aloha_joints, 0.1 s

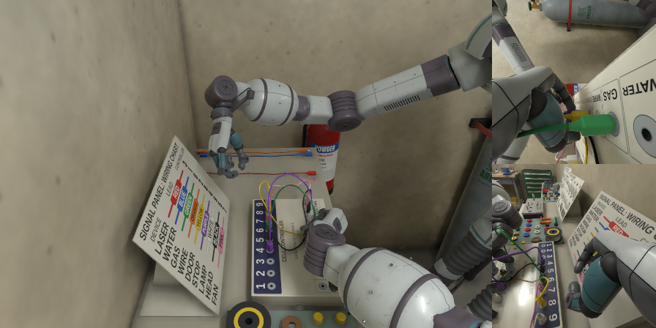R joints 69 19 -30 68 81 -94 -23, 770 -61 179, -42 22 -88, 46 89 1, 9, tips 24 38 133, 26 79 135, 9 54 93. L joints 69 53 -79 106 135 -44 -145, 561 26 63, 41 -71 -58, 79 59 -16, 0, tips 22 -44 133, 28 -72 136, 9 -56 79. Torso joints 530. Base. Camera 703 747 761, 5 -83 -56, -100 -4 -3
[1.197, 0.917, -1.385, 1.845, 2.361, -0.772, -2.524, 0.00, 0.022, -0.044, 0.133, 0.028, -0.072, 0.136, 0.009, -0.056, 0.079, 1.202, 0.325, -0.524, 1.192, 1.412, -1.639, -0.407, 0.07, 0.024, 0.038, 0.133, 0.026, 0.079, 0.135, 0.009, 0.054, 0.093, 0.530, 0.000, 0.000, 0.000]

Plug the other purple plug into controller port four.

[1.186, 0.909, -1.383, 1.832, 2.363, -0.773, -2.536, 0.00, 0.026, -0.062, 0.123, 0.031, -0.053, 0.125, 0.009, -0.056, 0.079, 1.205, 0.324, -0.524, 1.189, 1.412, -1.640, -0.409, 0.07, 0.024, 0.038, 0.133, 0.026, 0.079, 0.135, 0.008, 0.055, 0.093, 0.530, 0.000, 0.000, 0.000]
